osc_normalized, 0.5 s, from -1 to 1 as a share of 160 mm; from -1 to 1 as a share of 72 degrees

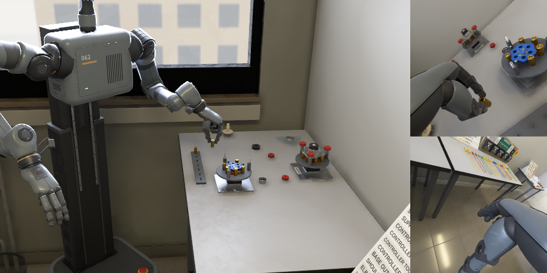R 443 -406 158, 0 0 -100, 100 0 0, 96, tips 17 -13 122, 29 106 123, 6 107 125, -18 107 121. L 364 341 126, -1 1 -100, -68 -73 0, 1, tips 16 -33 124, 24 -58 126, 6 -44 70, -13 -40 62. Base. Camera 1541 -894 883, -64 65 -40, 71 71 1

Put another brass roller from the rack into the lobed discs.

[0.000, 0.000, 0.000, 0.000, 0.000, 0.000, -1.00, 0.000, 0.000, 0.000, 0.000, 0.000, 0.000, 0.000, 0.000, 0.000, 0.000, 0.000, 0.000, 0.545, -0.025, 0.168, -0.005, -0.001, -0.460, 1.00, 0.000, 0.000, 0.000, 0.000, 0.000, 0.000, 0.000, 0.000, 0.000, 0.000, 0.000, 0.000, 0.000, 0.000, 0.000]
